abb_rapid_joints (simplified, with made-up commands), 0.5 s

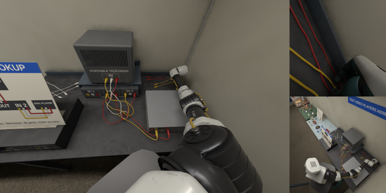R joints 34 49 48 25 -41 -12, 484 -759 17, -3 -44 -90, 95 -30 12, 6, tips 13 31 124, 15 62 126, 7 43 74, -10 40 66, -21 39 60. Torso joints 286. Base. Head -38 45. Camera 93 -54 582, 49 -43 -75, -62 -79 5
MoveAbsJ [33.7,49.1,48.3,25.0,-40.9,-12.2], v10, fine, tool0;
g_MoveTo 6.5;
Set_thumb [13.2,31.1,124.1];
Set_index [15.3,61.9,125.7];
Set_middle [6.6,43.2,74.1];
Set_ring [-9.5,40.1,65.7];
Set_little [-21.4,38.6,59.8];
Set_torso [286.2];
Set_base [0.0,0.0,0.0];
Set_head [-38.2,45.2];

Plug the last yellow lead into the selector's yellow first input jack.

MoveAbsJ [34.0,49.0,47.2,25.5,-40.2,-13.0], v10, fine, tool0;
g_MoveTo 0.0;
Set_thumb [15.0,37.3,124.6];
Set_index [16.3,55.9,125.7];
Set_middle [6.5,43.2,73.7];
Set_ring [-9.5,40.2,65.7];
Set_little [-21.2,38.6,59.9];
Set_base [0.0,-0.1,0.0];
